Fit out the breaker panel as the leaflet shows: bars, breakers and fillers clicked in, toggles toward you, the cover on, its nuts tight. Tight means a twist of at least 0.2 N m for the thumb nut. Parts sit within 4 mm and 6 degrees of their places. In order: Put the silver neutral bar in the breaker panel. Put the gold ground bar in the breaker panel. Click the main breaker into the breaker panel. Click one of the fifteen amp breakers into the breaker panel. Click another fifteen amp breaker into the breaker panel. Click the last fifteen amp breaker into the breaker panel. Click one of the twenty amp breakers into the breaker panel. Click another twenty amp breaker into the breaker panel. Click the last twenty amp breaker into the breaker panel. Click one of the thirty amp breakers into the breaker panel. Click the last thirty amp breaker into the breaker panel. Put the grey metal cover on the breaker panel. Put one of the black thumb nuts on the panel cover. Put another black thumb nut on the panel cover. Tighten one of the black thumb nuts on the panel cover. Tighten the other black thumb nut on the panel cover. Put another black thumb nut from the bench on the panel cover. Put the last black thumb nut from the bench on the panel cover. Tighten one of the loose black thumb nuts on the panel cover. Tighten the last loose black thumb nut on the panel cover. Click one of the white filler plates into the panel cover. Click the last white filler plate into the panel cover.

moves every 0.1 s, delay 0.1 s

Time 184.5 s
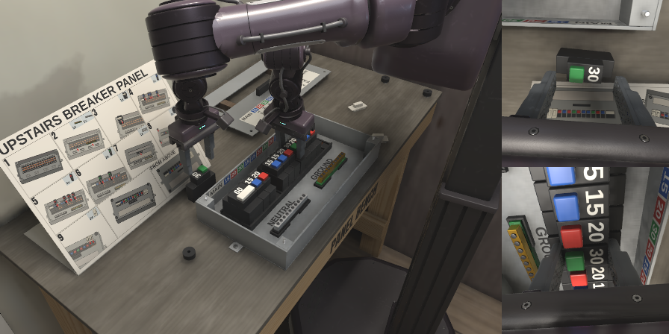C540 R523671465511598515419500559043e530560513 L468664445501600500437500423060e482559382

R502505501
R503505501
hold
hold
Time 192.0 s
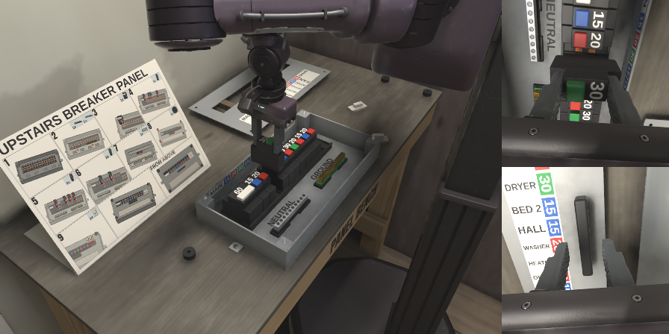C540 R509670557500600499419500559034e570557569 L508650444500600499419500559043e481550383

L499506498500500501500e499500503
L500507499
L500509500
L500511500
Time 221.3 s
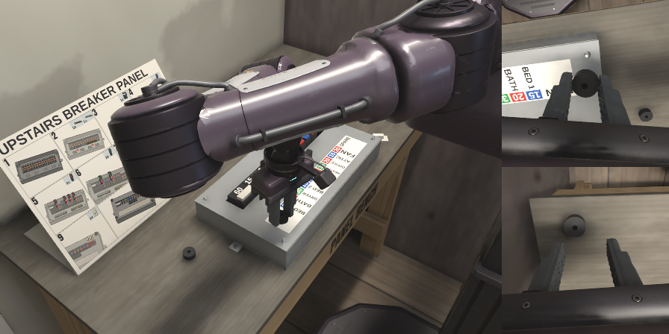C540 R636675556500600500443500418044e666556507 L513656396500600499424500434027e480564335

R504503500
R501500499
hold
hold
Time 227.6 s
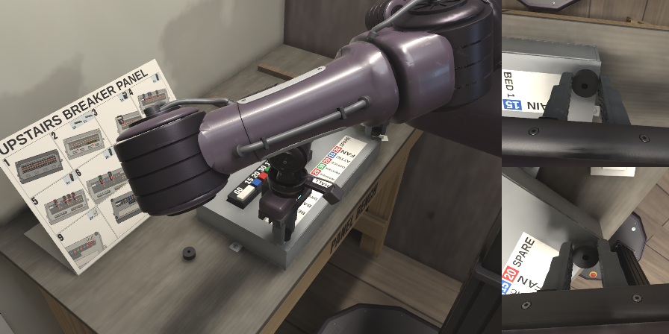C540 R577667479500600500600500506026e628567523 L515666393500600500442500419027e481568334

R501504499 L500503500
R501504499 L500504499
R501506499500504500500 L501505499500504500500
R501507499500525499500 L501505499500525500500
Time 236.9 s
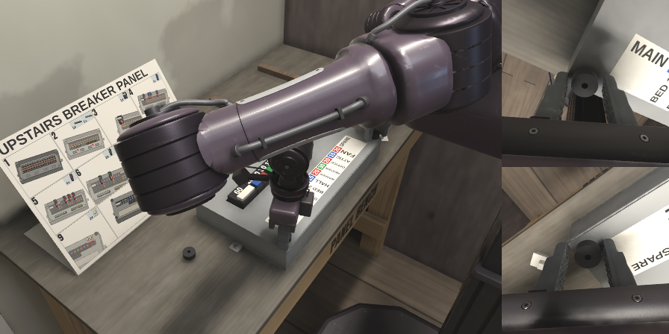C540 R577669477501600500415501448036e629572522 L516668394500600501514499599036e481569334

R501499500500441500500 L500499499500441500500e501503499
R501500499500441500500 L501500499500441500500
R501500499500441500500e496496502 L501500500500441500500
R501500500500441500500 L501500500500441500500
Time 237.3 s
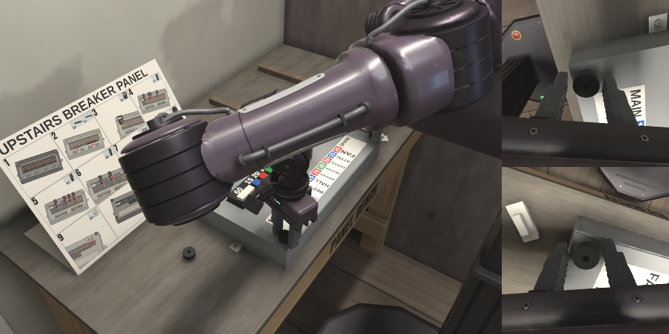C540 R578669477501600500487500401036e629571522 L515668394499600500431499572036e482571333

R499499501500441500500 L500499500500441500500
R500499500500441500500 L500500499500441499500e502503499
R500499499499441500500 L500500499501441500500
R500500499499441500500e494495501 L501499499501441500500
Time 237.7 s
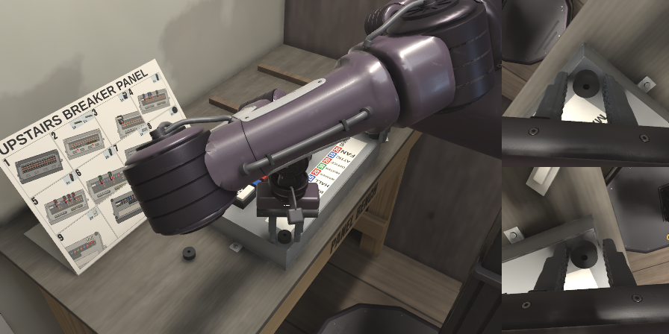C540 R577669478500600500577500436036e628570523 L515668394499600500402499480036e483574332

R500500500500441500500 L501499499500441500500
R501500499500445500464 L501499499500445500464
R501499499500466500500 L501499500500466500500e499500501
R501499499500488500500 L501499499500488500500
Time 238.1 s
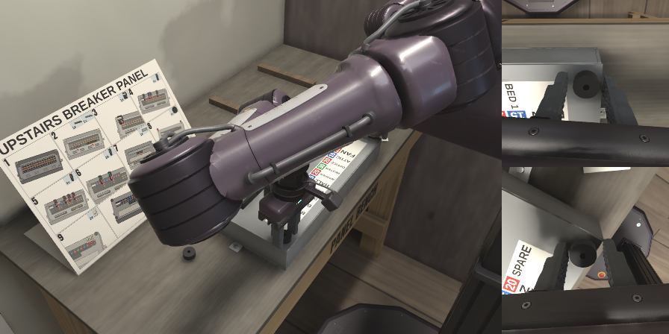C540 R577669478500600500600500502036e626568523 L515668393500600500439500421036e484576331

hold
L501500500
hold
R503500499500504499500 L501500500500504500500
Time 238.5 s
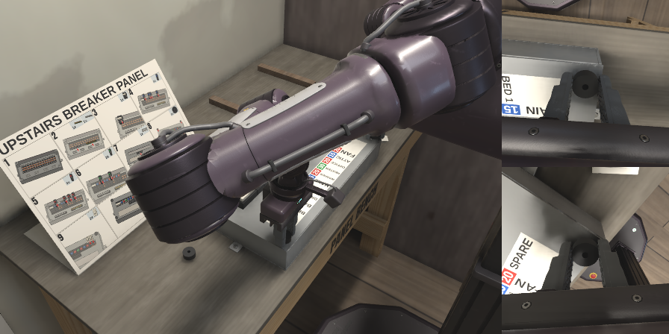C540 R577669478500600501600500507026e626568523 L515668393500600500442500418026e484575331

R503500499500525499500 L501500500500525500500
R503500499500548500500 L502500500500547500500
R503500499500558500500 L502500500500557500500
R504500499500560500500e500502500 L502500500500559500500e498495504
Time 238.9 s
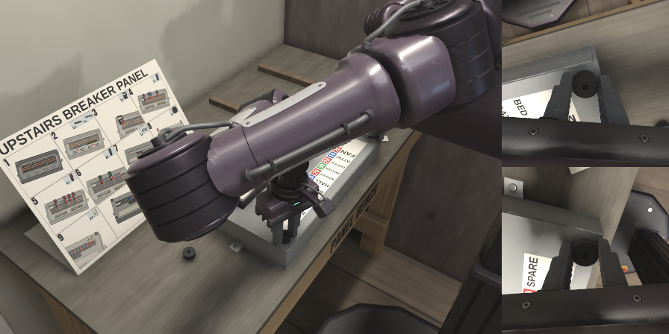C540 R577669478500600501587500450026e627569523 L515668394500600500407500464026e484574331

R504500499500560500500 L502500500500560500500
R504501500500560500500 L502500501500560500500
R504500500500560500500 L503501500500559500500e497496506
R504500500500560500500 L503501500500559500500
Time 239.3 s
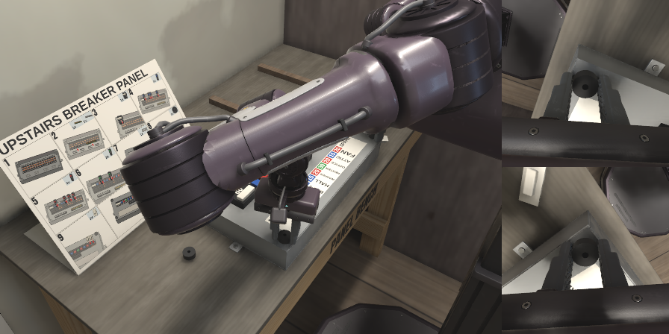C540 R577669477500600500527500404026e628570523 L515668394500600500409500541026e483573332

R504500499500560499500 L502501500500559501500
R504500499500560499500 L502501499500559501500
R504500499500560500500e499501500 L503500499500559500500e498494504
R503499499500560500500 L503500499500559500500
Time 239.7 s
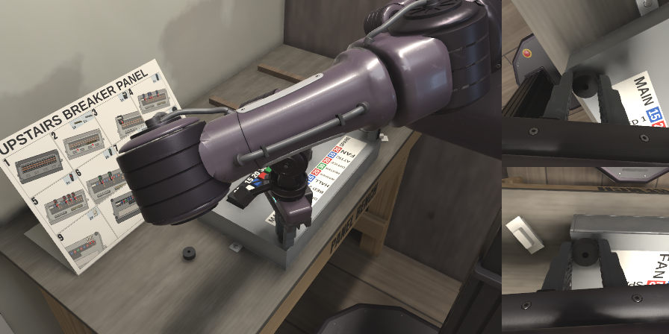C540 R577669477500600500433500426026e629572522 L515668394500600501486499599026e482570333

R504499499500560499500 L503501499500559501500
R504499499500561500500 L503501499500560500500e497494506
R504500499500560500500 L502501499500560500500
R503500499500560499500 L502501499500559500500
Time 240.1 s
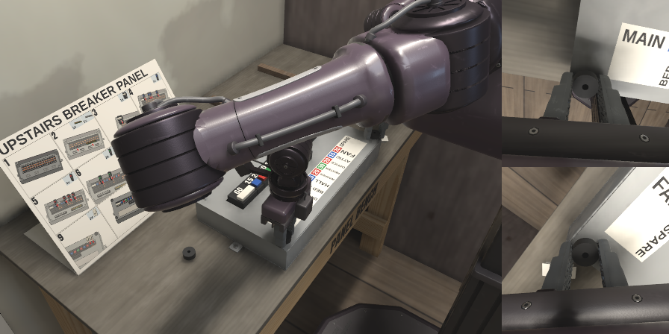C540 R576669477500600500400500496026e630573522 L515668394500600501560499580026e481568335

R503500499500560500500 L502501499499559500500
R503500499500560500500 L502501499499559501500e495494509
R503500499500560500500e500502500 L502501499500559501500
R503500499500560500500 L502501499500559500500
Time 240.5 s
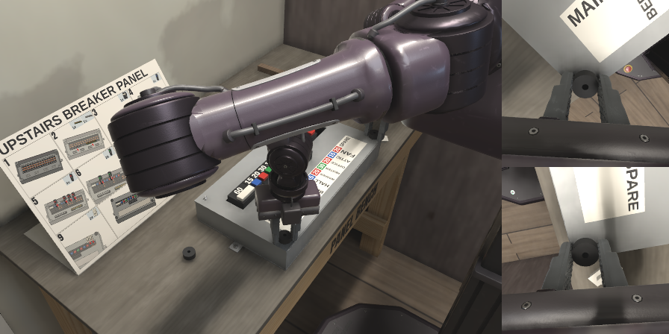C540 R576669478500600500434500575026e631575521 L515668393500600501600500503026e480566337

R504500499500560500500 L502501499500559500500
R504500499500560500500 L502501499500559500500
R504500499500560500500 L502500499500559500500e497491509
R504500499500556500514 L502500499500555501514
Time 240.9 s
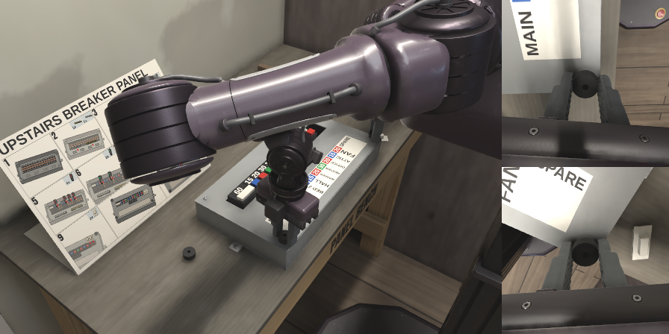C540 R576669478499600500517500599026e632576520 L515668393500600501565500424026e479564339

R504500499499535499510 L502501499500535501510
R503500499499513499500
R501500500500503500500 L501501499500502500500
hold
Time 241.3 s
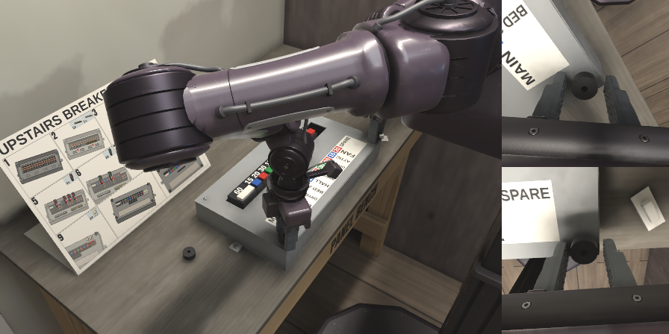C540 R577670478500600500556500583036e633577520 L516669393500600500528500404036e478561341

hold
hold
hold
R501499499
hold
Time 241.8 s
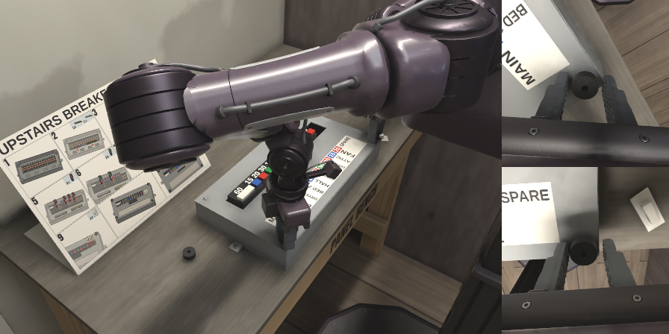C540 R577670478500600500556500583036e633577520 L515669393500600500528500404036e478561341

hold
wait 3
L500499500
hold
hold
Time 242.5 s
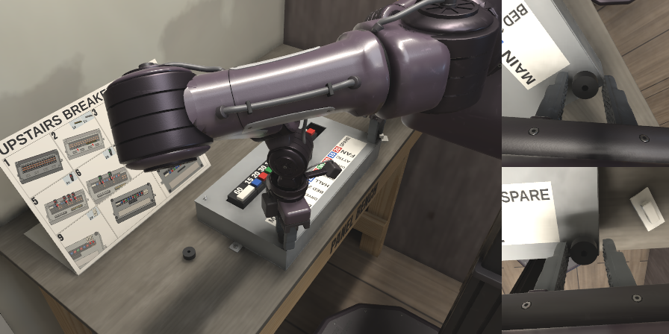C540 R577670478500600500556500583036e633577520 L515668393500600500528500404036e478561341

hold
R501500499500475500500e497497502 L501500499500475500500
R501500499500450500500 L501500499500450500500
R501500499500442500500 L500500499500442500500
R501500499500441500500 L500500499501441500500
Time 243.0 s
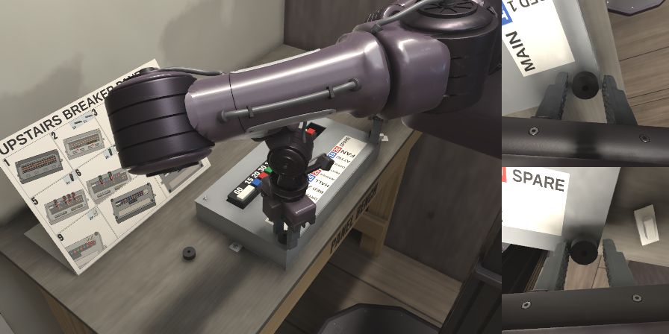C540 R577670478500600500523500597036e632576520 L515669393500600500561500421036e478563340

R500499499500441500500e496496502 L501500499501441500500e501506494
R500499500500441500500 L501499499500441500500
R501500500500441500500 L500499499500441499500
R501500500500441500500 L500500499500441500500
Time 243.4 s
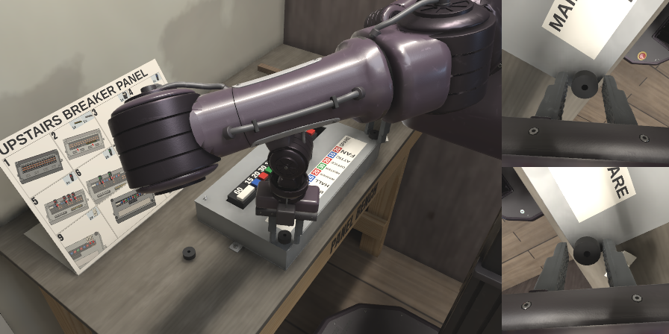C540 R577670477500600500430500571036e631574521 L515668393500600501600500509036e480567336

R500499500500441500500e496495502 L501500499500441500500e501504498
R500499499500441500500 L501499500500441500500
R501499499500441500500 L500499500500441500500
R502499499500441500500 L501500499500441500500
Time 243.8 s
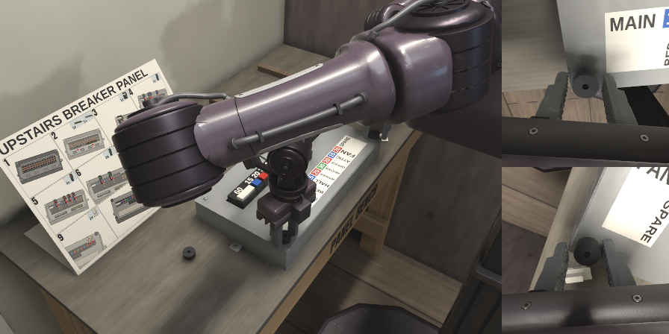C540 R577670477501600500400501490036e630573522 L515668394500600500555500583036e481569335

R501499499500441500500 L501500499500441500500e501504498
R501500499500441500500 L501500499500441500500
R501500499500441500500e495495502 L500499500500441500500
R500499499500441500500 L501500500500441500500
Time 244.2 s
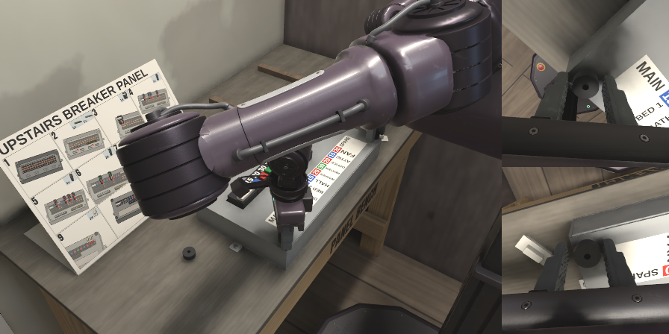C540 R577670477501600500436501423036e630572522 L515669394500600500480500598036e482570334

R499499499500441500500 L501500500500441500500
R500500499500441499500 L501499499500441500500e501503498
R501500500500441500500 L500499499500441500500
R501499500499441500500 L501500500500441500500
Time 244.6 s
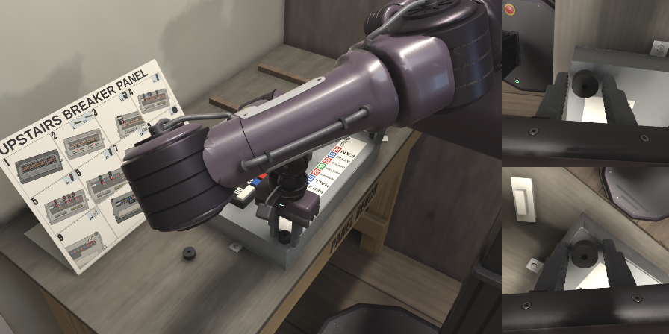C540 R577670477501600501532501405036e628570523 L515668394500600500407500536036e483573332

R502499499499441500500 L501500500500441500500
R501500499500441500500e494495502 L501499499500441500500e501502498
R501500499500441500500 L501499499501441500500
R500500499500445500464 L501499500501445500464
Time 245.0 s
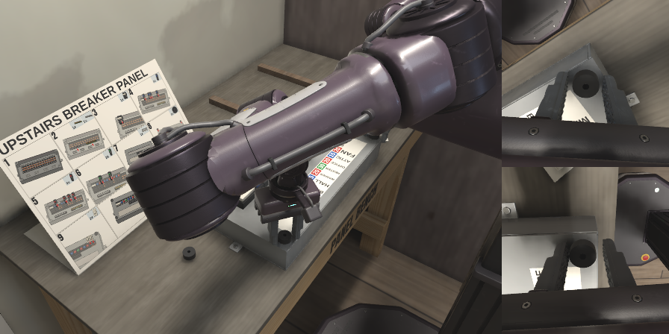C540 R577670477500600501589500455036e627569523 L515668394500600500409500459036e484575331

R501500499500466500500 L501499499500465500500
R501499499500488500500
hold
hold
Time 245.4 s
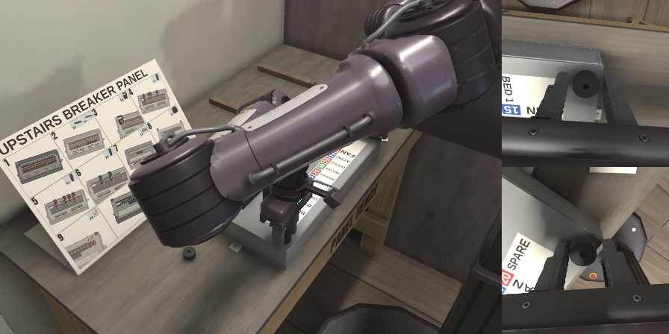C540 R577670478500600501600500507034e626568523 L515668394500600500442500419033e485576330

L501500500
R503500500500504500500 L501500500500504500500
R503500500500525500500 L501500500500525500500e497496502
R503500500500548499500 L501501500500547500500
